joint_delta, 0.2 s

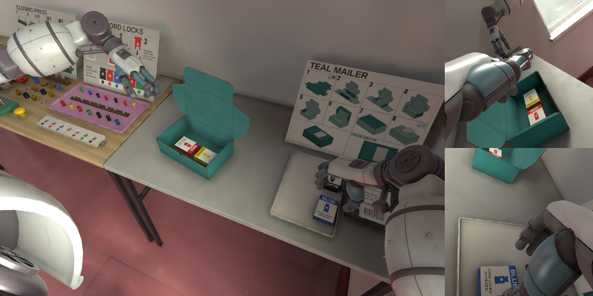R joints 23 65 -8 95 95 -68 -56, 586 -511 909, 1 0 -100, 53 85 1, 68, tips 21 14 153, 30 102 155, 6 102 154. L joints 69 47 -53 91 114 -76 -70, 656 162 998, -5 -26 -96, 18 95 -27, 0, tips 84 -118 98, 33 -101 130, 6 -105 137. Torso joints 523. Base. Camera 109 -414 1548, 59 30 -74, 42 -90 -3

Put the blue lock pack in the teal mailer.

R511496490493498488488500t500500500i500500500m500500500 L500499500499500500500500t500501500i500501499m500499500 B500500500
